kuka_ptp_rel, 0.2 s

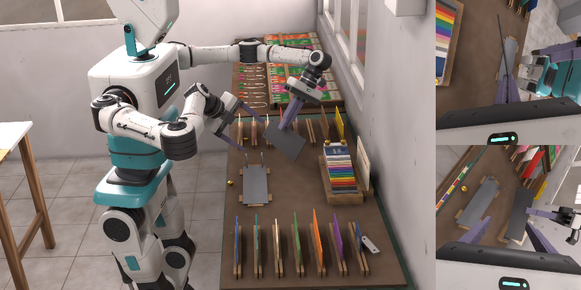R joints 92 34 -90 136 -128 68 -24, 401 28 227, 50 50 -71, 50 51 70, 100. L joints 86 29 -81 59 118 -105 -18, 488 151 197, -44 -38 -82, -66 -49 58, 2. Torso joints 400. Base. Camera 783 -1562 1039, -27 85 -46, 96 26 -7

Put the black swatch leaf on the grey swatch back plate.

R: PTP_REL {A1 -2.38, A2 -1.58, A3 -1.52, A4 -2.61, A5 -3.35, A6 -1.45, A7 -0.04}
L: PTP_REL {A1 -1.63, A2 -4.32, A3 1.05, A4 -1.52, A5 3.10, A6 2.10, A7 5.91}
L: GRIP(0.4)
SET_torso({t1 0.9})
